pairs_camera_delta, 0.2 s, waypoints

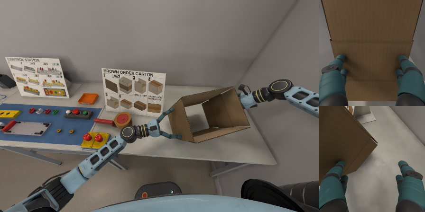R 381 -3 608, -54 28 79, 47 -68 56, 112, tips 19 -66 131, 19 66 131, -19 66 131, -19 -66 131. L 75 85 524, 96 -21 17, 24 95 -20, 112, tips 19 66 131, 19 -67 131, -19 -67 131, -19 66 131. Base. Head -6 50. Camera 1485, 0 -64 -77

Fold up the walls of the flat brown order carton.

R: position x=-6 y=+0 z=+10 rotation rx=-0.1 ry=-0.1 rz=+0.0 thumb thumb_x=+4 thumb_y=-11 thumb_z=-6 index index_x=+0 index_y=-1 index_z=+0 middle middle_x=+0 middle_y=+0 middle_z=+0 | L: position x=+6 y=+1 z=+7 rotation rx=-12.1 ry=+2.4 rz=-3.3 thumb thumb_x=+0 thumb_y=-1 thumb_z=+1 index index_x=+0 index_y=+1 index_z=+1 middle middle_x=+0 middle_y=+0 middle_z=+0 ring ring_x=+0 ring_y=-1 ring_z=+0 | base forward=+0 left=+0 turn_left=+0.0
